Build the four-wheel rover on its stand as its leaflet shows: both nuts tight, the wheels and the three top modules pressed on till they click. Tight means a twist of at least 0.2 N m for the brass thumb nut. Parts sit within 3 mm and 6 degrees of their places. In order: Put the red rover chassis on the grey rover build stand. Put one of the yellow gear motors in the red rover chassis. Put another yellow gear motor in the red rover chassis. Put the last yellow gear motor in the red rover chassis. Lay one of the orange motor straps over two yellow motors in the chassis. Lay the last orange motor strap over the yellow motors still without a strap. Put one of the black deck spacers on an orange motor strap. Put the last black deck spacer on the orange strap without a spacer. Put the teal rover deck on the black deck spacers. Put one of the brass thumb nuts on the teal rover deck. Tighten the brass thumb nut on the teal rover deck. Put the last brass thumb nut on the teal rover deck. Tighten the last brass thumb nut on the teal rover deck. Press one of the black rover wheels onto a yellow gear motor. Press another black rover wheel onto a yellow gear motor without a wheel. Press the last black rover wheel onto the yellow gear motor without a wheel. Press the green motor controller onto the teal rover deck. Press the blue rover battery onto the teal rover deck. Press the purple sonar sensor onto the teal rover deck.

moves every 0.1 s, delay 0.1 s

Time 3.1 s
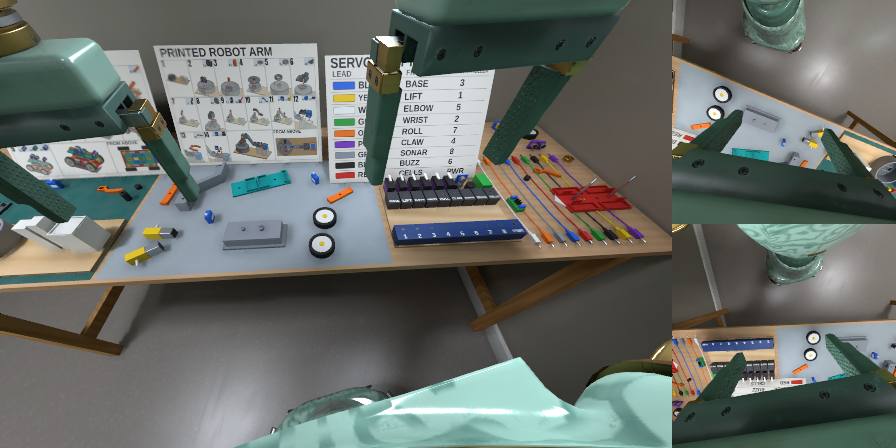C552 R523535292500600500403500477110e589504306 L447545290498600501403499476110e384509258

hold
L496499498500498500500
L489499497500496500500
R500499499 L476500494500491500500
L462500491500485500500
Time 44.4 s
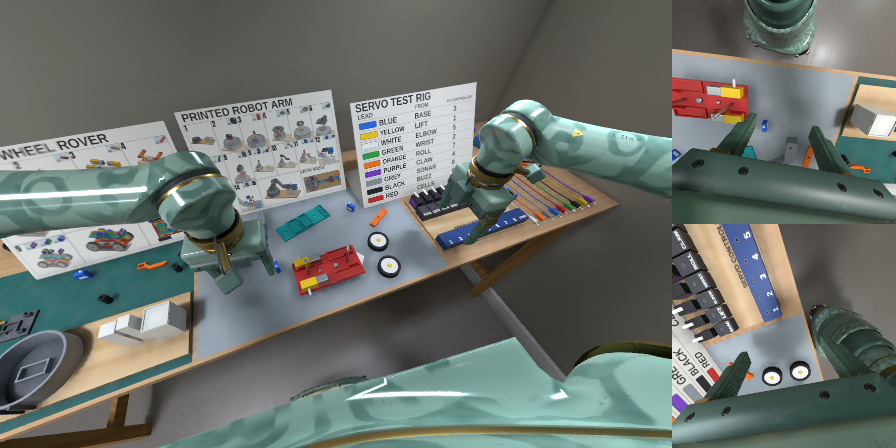C552 R567603330499600499523500403097e625544286 L459601297499600500403499477073e389539275

B501565473
B501566473
B501567473
B501566473
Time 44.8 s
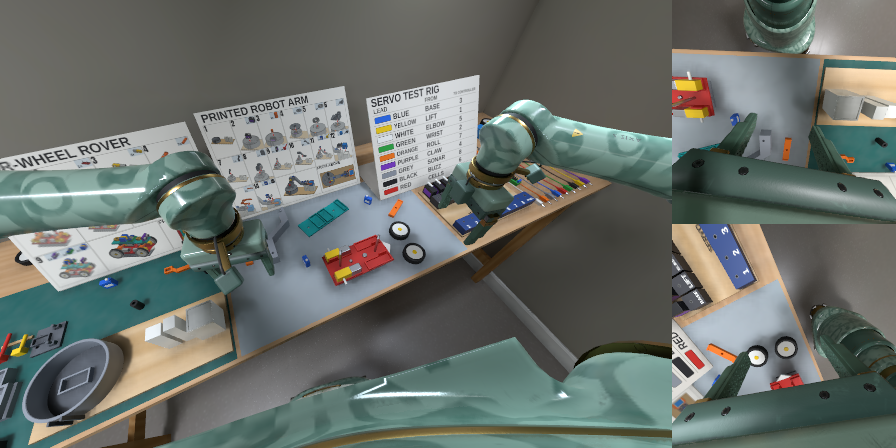C552 R567603330499600499523500403097e625544286 L459601297499600501403499477073e390539275

B501564473
B501562474
B501560475
B501558476
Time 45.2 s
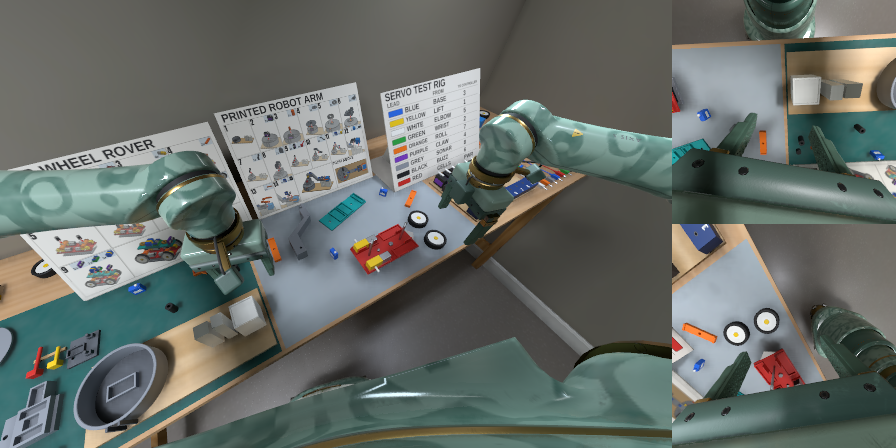C552 R567603330499600499523500403097e625544286 L459601297499600501403499477073e390539275

B501554478
B501549480
B501544482
B500539484
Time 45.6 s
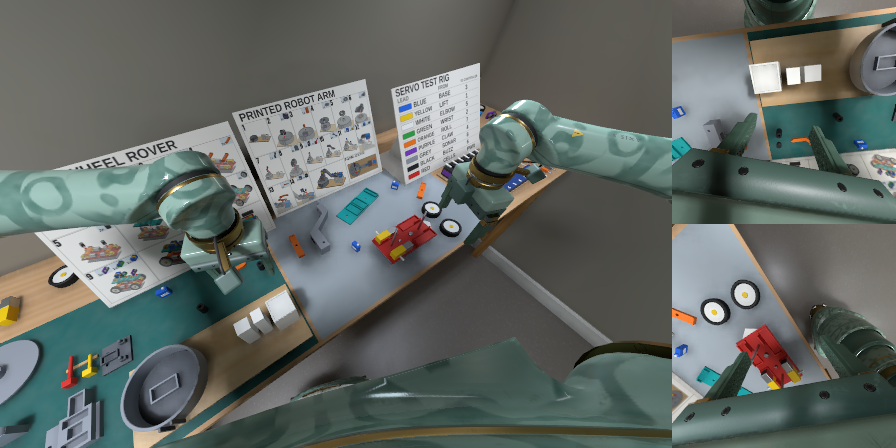C552 R567603330500600499523500403097e625544286 L459601297499600501403499477073e390539275

B500534486
B500528488
B500521491
B500514494
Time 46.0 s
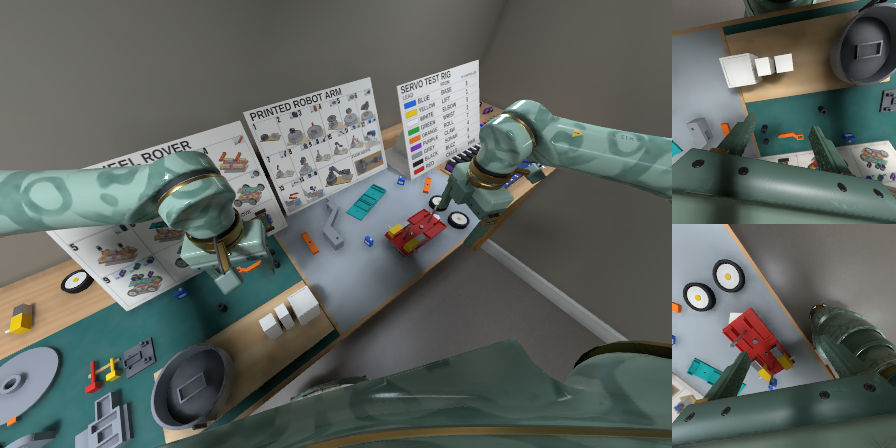C552 R567603330500600499523500403097e626544286 L459601297499600501403499477073e390539275

B500508497
hold
hold
hold
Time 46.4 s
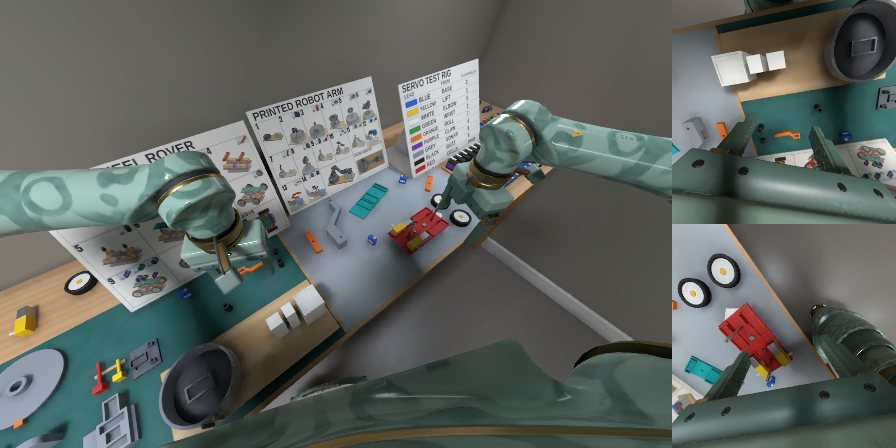C552 R567603330500600499523499403097e625544286 L459601297499600500403499477073e390539275

L492500498500496500500
L481501496500491500500
L465502492500484500500
L452504489500478500500
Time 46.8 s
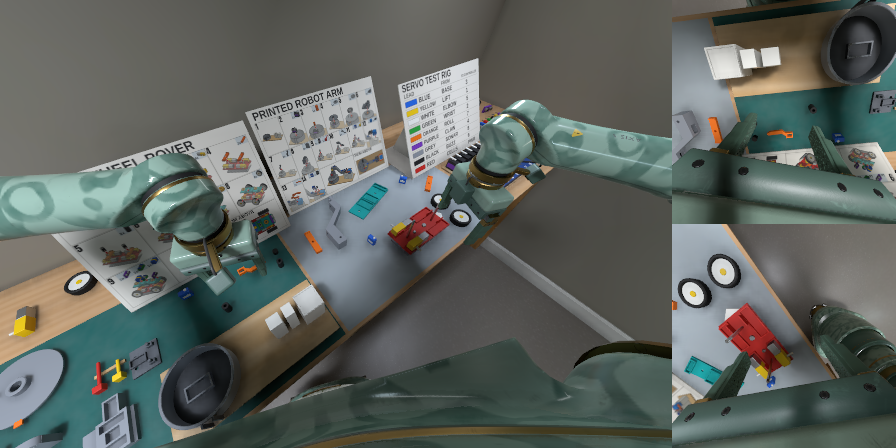C552 R567603330499600499523499403097e625544286 L451602296499600500407499464073e383539269

L444505486500474500500
L441505485500472500505
L439504485500471501500
L439504486499471501500
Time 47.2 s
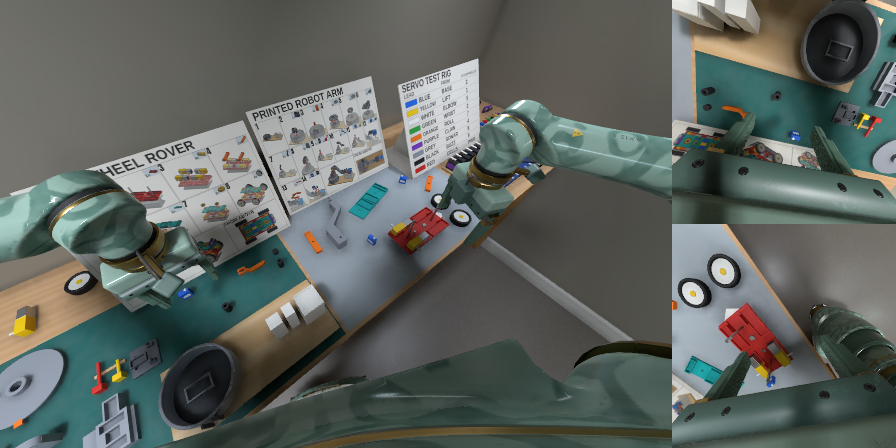C552 R567603330499600499523499403097e625544286 L426604290499600500428500430078e368541245

L440504486499471501500
L440504487500471501500
L440505487500471501500
L440505487500471500500
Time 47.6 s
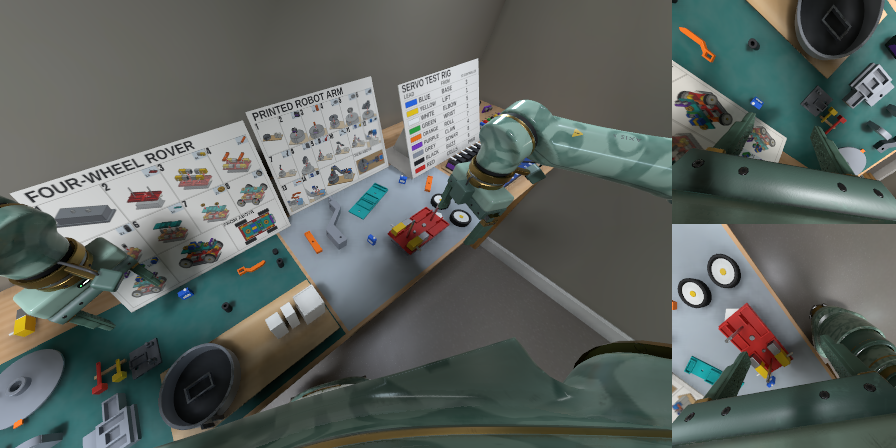C552 R567603330499600499523499403097e625544286 L401606285499600499463499407078e363541222

L440506487500471500500
L441505487500472501500
L441505485500472501500
L441504484500471501500
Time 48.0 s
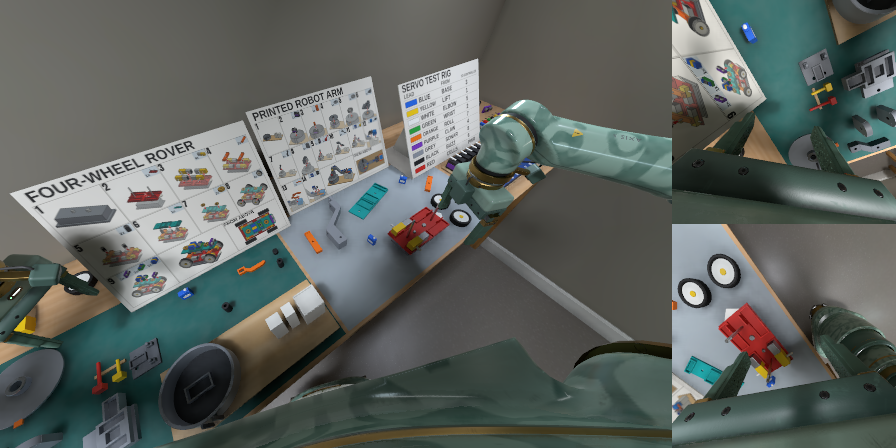C552 R567603330499600499523499403097e625544286 L375608279500600499505499400078e363541207

L441504484499471501500
L440505487499472501500
L437505495500473501500
L437505504500476501500
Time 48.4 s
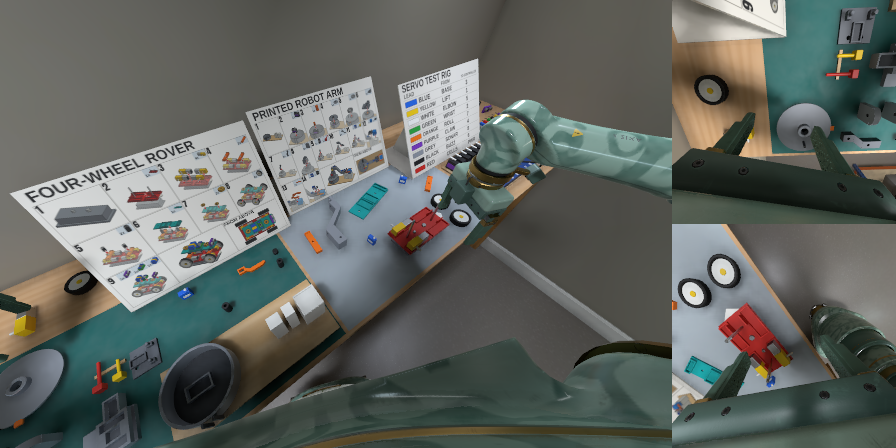C552 R567603330499600499523500403097e625544286 L349610274500600498545498411078e364541204

L442504518500482501500
L452502529500489501500
L469506528500495501500e500503542
L485513520
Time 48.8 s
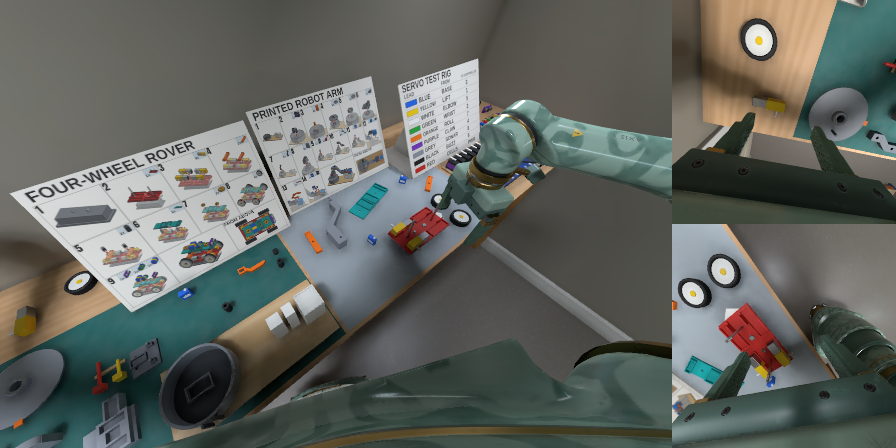C552 R567603330500600499523499403097e625544285 L329613282501600497561497421078e363543220

L495519511
L499525504
L500521502
L500514501
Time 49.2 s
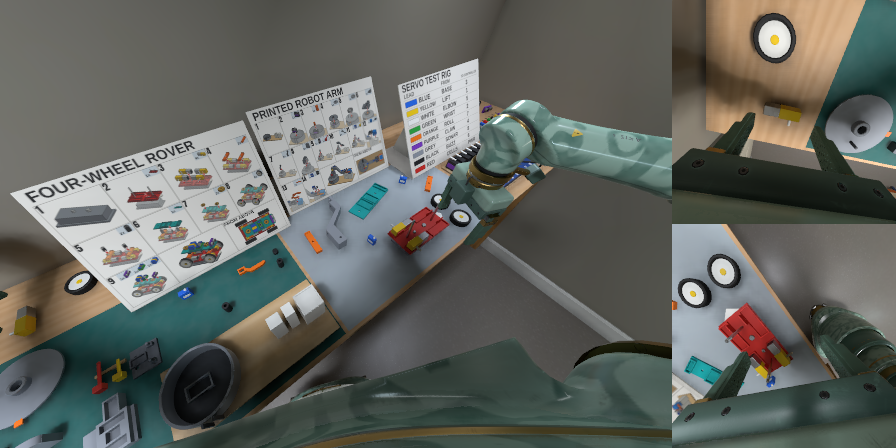C552 R567603330500600499523499403097e625544286 L327622285500600498561498421078e364546225

L501506501
L501502500
hold
hold
L500506500
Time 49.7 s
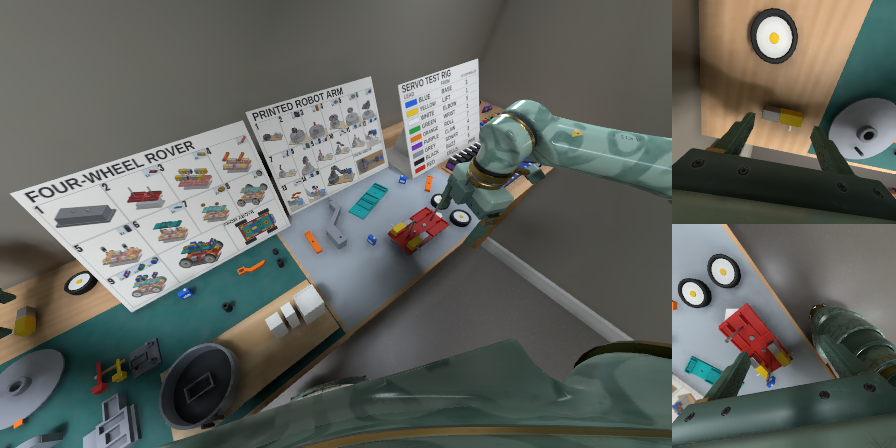C552 R567603330500600499523499403097e625544286 L328624285500600498561498421078e364546226

L500513501
L500518501
L499519500
L499515500
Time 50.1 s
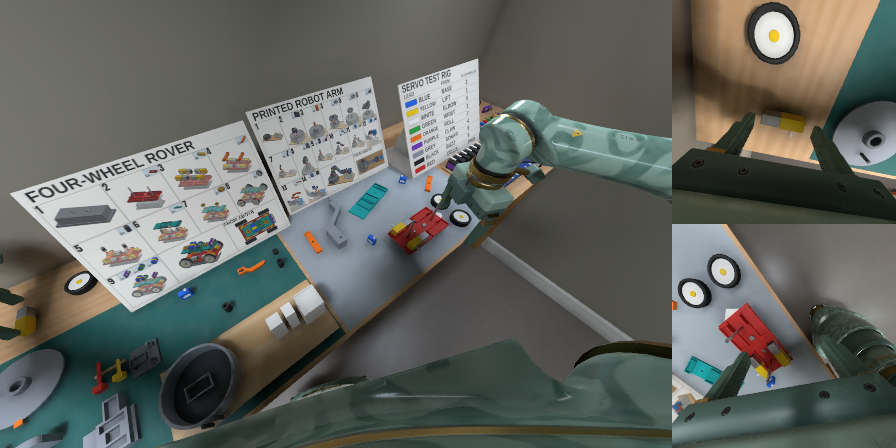C552 R567603330500600499523499403097e625544286 L327629285500600498561498421078e364549229

L500508500
L501503500
hold
hold
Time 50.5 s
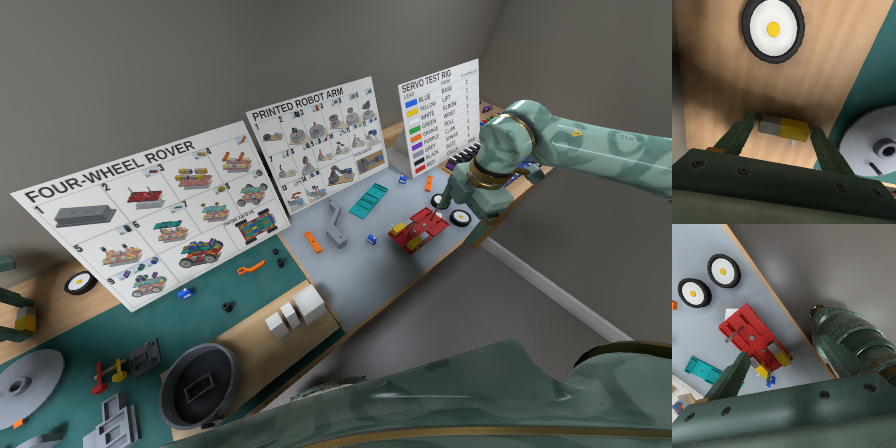C552 R567603330500600499523499403097e625544286 L327633285500600498561498421078e365550229

L500500500501500500476
hold
hold
hold
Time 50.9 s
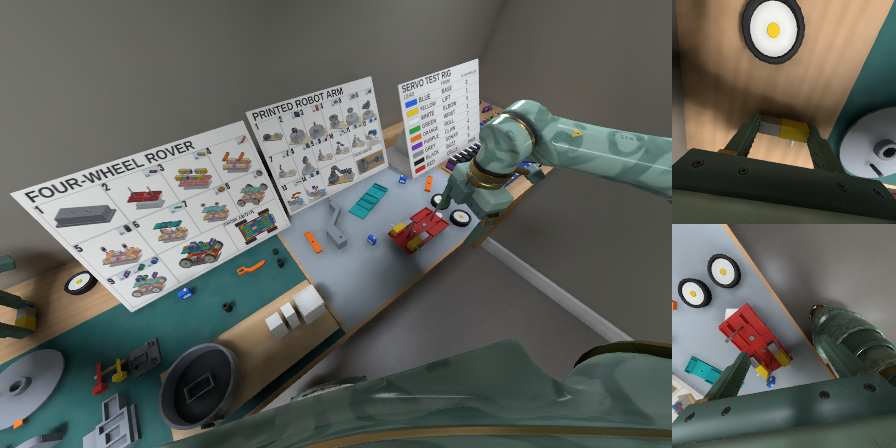C552 R567603330500600499523499403097e625544286 L327633286500600499561499421063e365550229

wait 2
L499490499
L499479499
L500462499
L505451499
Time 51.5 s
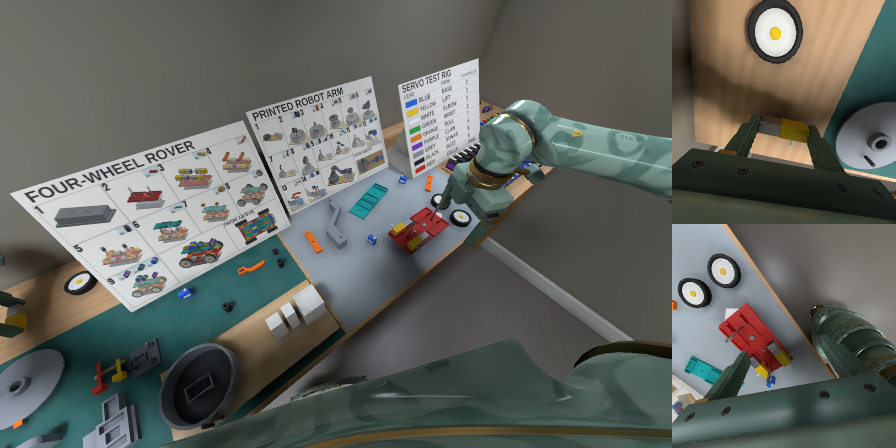C552 R567603330500600499523499403097e625544286 L327624285500600499561499421063e364547226

L517451500
L531461500499500500500
L547474501
L559484502
